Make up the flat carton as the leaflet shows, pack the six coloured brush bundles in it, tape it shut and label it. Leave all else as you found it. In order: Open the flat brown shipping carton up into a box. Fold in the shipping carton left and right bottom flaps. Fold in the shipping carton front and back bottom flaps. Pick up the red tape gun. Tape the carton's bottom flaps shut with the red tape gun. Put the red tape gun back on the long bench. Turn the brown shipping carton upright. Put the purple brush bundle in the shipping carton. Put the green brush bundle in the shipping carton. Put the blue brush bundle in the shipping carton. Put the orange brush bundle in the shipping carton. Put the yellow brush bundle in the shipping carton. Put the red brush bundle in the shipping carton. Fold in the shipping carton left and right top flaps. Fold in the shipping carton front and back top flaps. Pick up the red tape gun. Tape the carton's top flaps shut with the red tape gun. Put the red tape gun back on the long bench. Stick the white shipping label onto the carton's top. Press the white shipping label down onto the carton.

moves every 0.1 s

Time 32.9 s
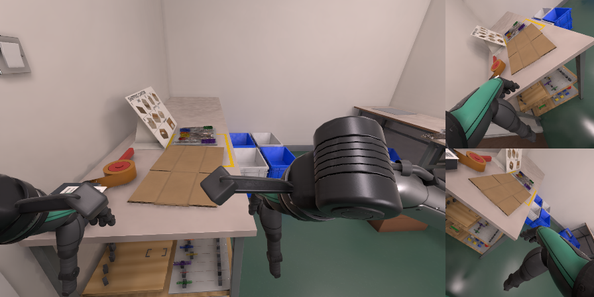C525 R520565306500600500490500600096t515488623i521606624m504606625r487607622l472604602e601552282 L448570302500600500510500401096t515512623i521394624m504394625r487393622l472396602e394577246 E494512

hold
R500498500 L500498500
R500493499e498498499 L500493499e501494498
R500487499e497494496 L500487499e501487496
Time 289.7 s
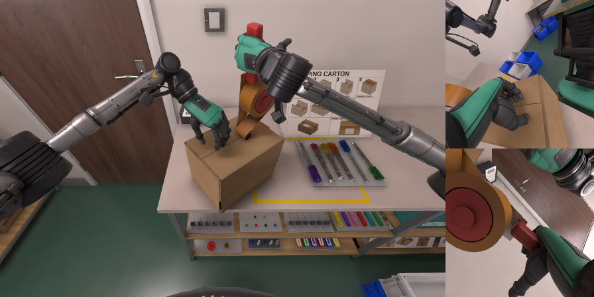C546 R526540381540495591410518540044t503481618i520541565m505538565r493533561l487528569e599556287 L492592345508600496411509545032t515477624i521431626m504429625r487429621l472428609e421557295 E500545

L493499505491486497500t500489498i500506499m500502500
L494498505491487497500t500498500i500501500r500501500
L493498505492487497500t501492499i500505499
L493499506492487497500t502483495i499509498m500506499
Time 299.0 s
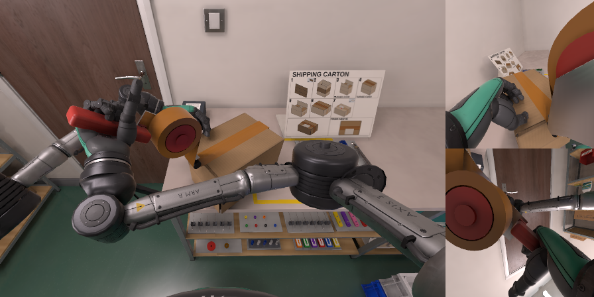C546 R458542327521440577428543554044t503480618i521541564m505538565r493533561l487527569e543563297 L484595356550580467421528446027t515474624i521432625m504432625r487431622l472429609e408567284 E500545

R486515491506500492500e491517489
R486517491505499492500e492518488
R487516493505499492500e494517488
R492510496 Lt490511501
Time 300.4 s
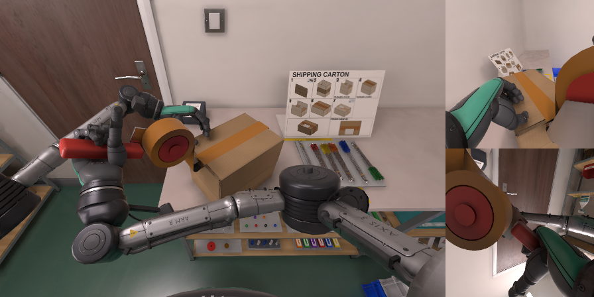C546 R451550322513431571433546558044t503480618i521541564m506538565r493533561l487527569e539571291 L484595356550580468420528446024t516473624i521434625m504433625r488430622l472429609e408567284 E500545

hold
R502501501501500498500 Lt500508502i500494501m500497501
R503504502e504506497 Lt499514504i500492502
R503506503500500497500
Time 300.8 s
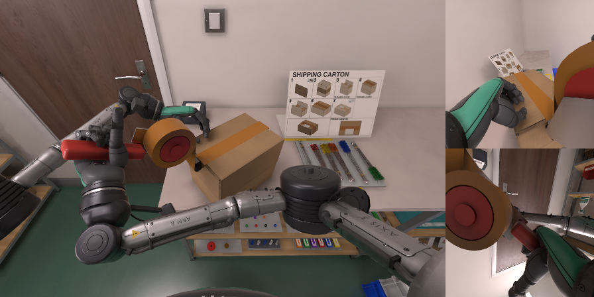C546 R451550322513430570433546558044t503480618i521541564m505538565r493533561l487527569e540572291 L484596356551580469421529447020t516469623i521434625m504433625r488431621l472429609e408567283 E500545

R503505503499500497500e505510495
R502503502500500497500 Lt499507501m500499500
R501502502501500497500e504509495 Lt499508501
R501500502502500496500 Lt499509501
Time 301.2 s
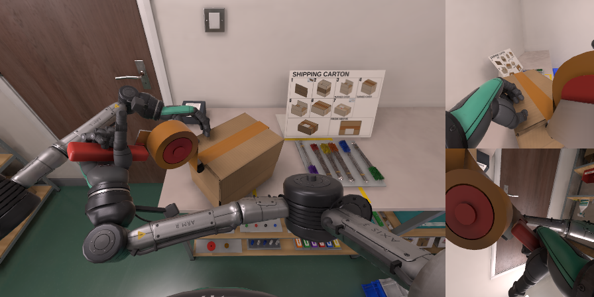C546 R452552323511430571434548558044t503480618i521541564m506538565r493533561l487527569e541575289 L484595356551580468421529447023t516470623i521432625m504432625r488431621l472429609e408567283 E500545

R502500502502500496500i500502499e504507495 Lt498509502
R502500502502500496500i500503499l507502493 Lt498510502r499500501
R503500502503500496500i500504499e505506496
R503499503503500495500i500504498l507502492 Lt497511502
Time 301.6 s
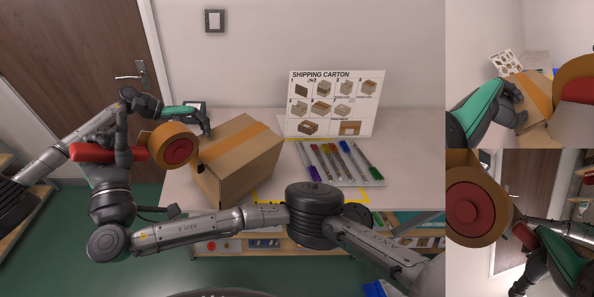C546 R452552323510429570435549559044t503480618i521542565m506538566r493533562l487527569e542578287 L484595356551580468421529447024t516471624i521432625m504432625r488431622l472429609e409567283 E500545

R502499503503500495500i500503497e505506496 Lt497511502r499500501
R502499503503500495500i500502496 Lt497512502
R502499503504500494500 Lt496513501
Lr499499500
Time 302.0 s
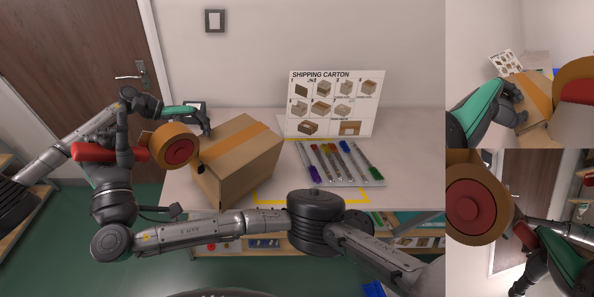C546 R452552323508428569436549559044t503480618i521542565m506538566r494532563l487527569e543580285 L484595356551580468421529447024t516472624i521432625m504432625r487432622l472429609e409567284 E500545

Lt496514501
hold
hold
R502503504 Lt495514502
R502506503 Lt495515502
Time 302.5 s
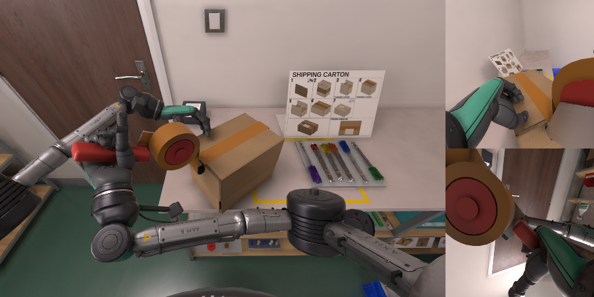C546 R452553323508428569436549559044t503480618i521542565m506538566r494532563l487527569e543581285 L484595356551580468421529446025t516472624i521432625m504432625r487431622l472429609e409567284 E500545

R502508503e505504498
R502508503 Lt495516501
R502508504e505506495
R502507503 Lt494516501
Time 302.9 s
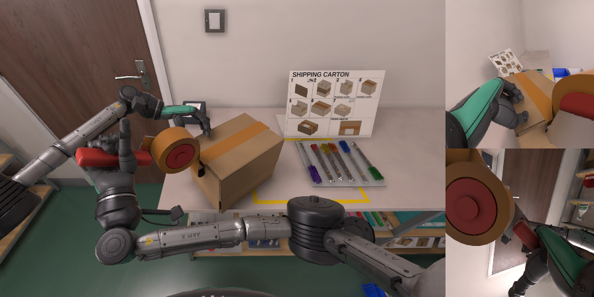C546 R452557323508428569436549559044t503480618i521542565m506538566r494532563l487527569e543583283 L484595356551580468421529446026t516473624i521432625m504432625r487432622l472429609e409567284 E500545

R502508503 Lt494517501
R502508503
R502508504 Lr500499500
R502508504 Lt493518501
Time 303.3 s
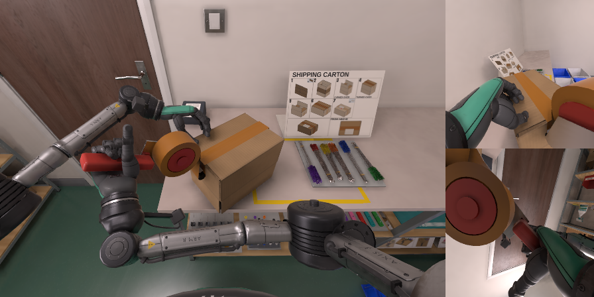C546 R452560323508428569436549559044t503480618i521542565m506538566r494532563l487527569e544585282 L484595356551580468421529446026t516473624i521432625m504432625r487431622l472429609e409567284 E500545

R502509503
R501508503
R501507503e504504497 Lr501500500
R501506503 Lt492519501
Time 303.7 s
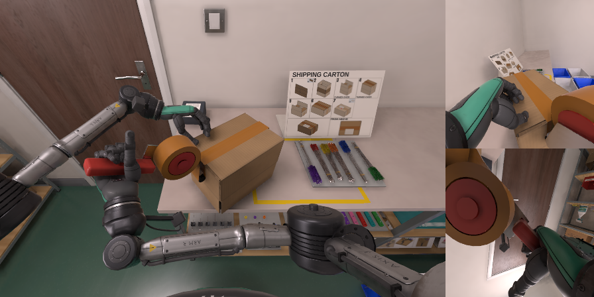C546 R452563323508428569437549559044t503480618i521542565m506538566r494532563l487527569e544586280 L484595356551580468421529446026t516473624i521432625m504432625r487431622l472429609e409567284 E500545

R502505503
hold
Lt492520501
Lt492520500
R502499503
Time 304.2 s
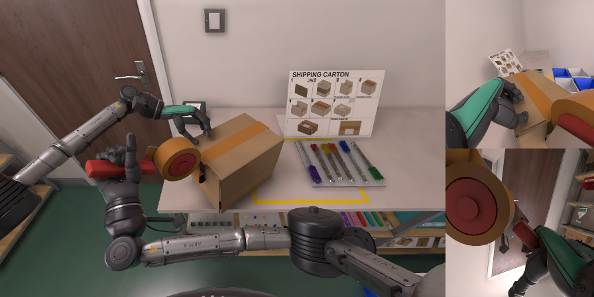C546 R452564323508428569436549559044t503480618i521542565m506538566r494532563l487527569e544587279 L484595356551580468421529446026t516474624i521432625m504432625r488431622l472429609e409567284 E500545

R504496505501500497500 Lt491520500
R507493507500500499500
R509492508499500500500
R509492508499500501500
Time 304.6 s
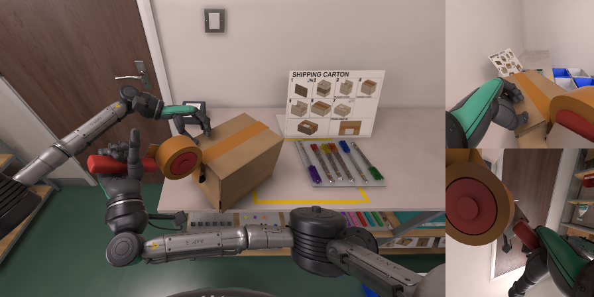C546 R454562324511430571435549558044t503480618i521542565m506538566r494532563l487527569e545587279 L484595356551580468421529446027t515474624i521432625m504432625r488431622l472429609e409567284 E500545

R509492509499500501500
R510492509499500500500
R510492509499500500500
R510493509499500501500
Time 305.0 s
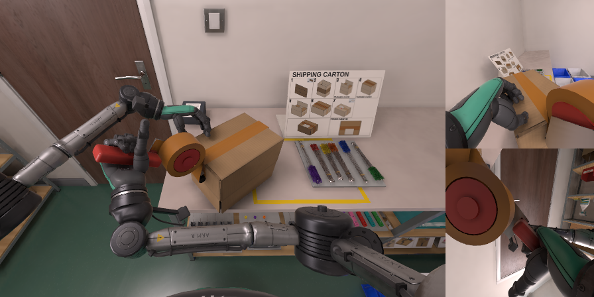C546 R458560327515435574432547555044t503480618i521542565m506538566r494532563l487527569e547587280 L484595356551580468421529446027t515474624i521432625m504432625r488431622l472429609e409567284 E500545

R510493509499500501500 Lt491519501
R510494510499500501500
R510495510499500501500
R511495510499500501500 Lt491518501
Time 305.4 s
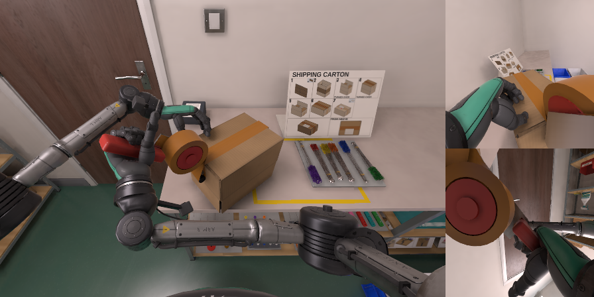C546 R461558330519439577428545553044t503480618i521542565m506538566r494532563l487527569e549587280 L484595356551580468421529446027t515474624i521432625m504432625r488431622l472429609e409567284 E500545

R511495511499500500500
R510495511499500500500 Lt492519501
R507497508 Lt492519501
R504499506502500497500
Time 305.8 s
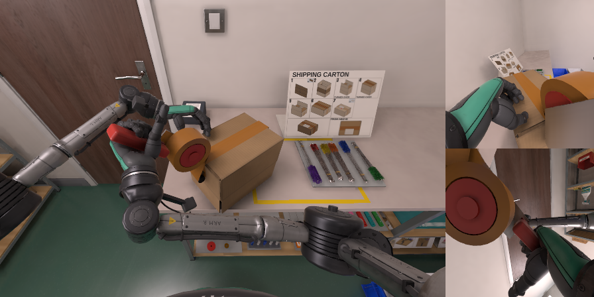C546 R464556332522444580426543551044t503480618i521542565m506538566r494532563l487527569e551587280 L484595356551580468421529446027t515474624i521432625m504432625r488431622l472429609e409567284 E500545

hold
hold
R501502503502501497500 Lt493519501
R500504503500501499500
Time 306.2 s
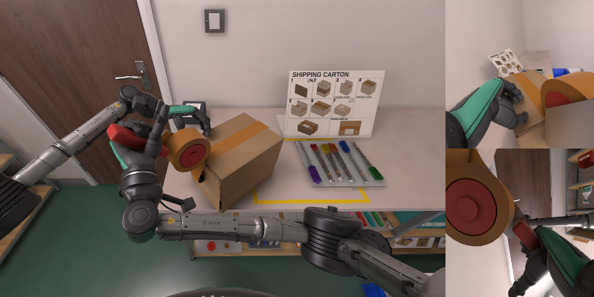C546 R464557332524445580426543551044t503480618i521542565m506538566r494532563l487527568e551587280 L484595356551580468421529446027t515474624i521432625m504432625r488431622l472429609e409567284 E500545

R499504502500500500500
R497501499500499500500
R495500497499499501500
R494498495498500502500 Lt492518500
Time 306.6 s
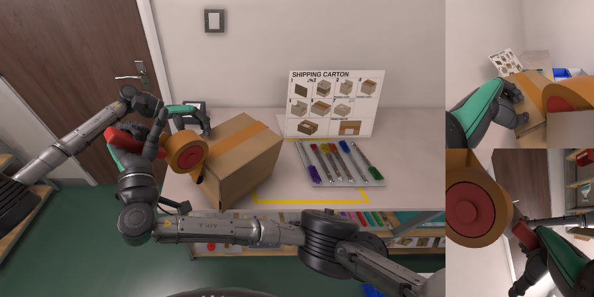C546 R463558331525448582424542550044t503480618i521542565m506538566r494533562l487527568e549588279 L484595356550580468421528446028t516475625i521432625m504432625r488431622l472429609e408567284 E500545

R492497492498500502500
R492496491498500502500e490497502 Lt491516500
R494497494
Lt490514500
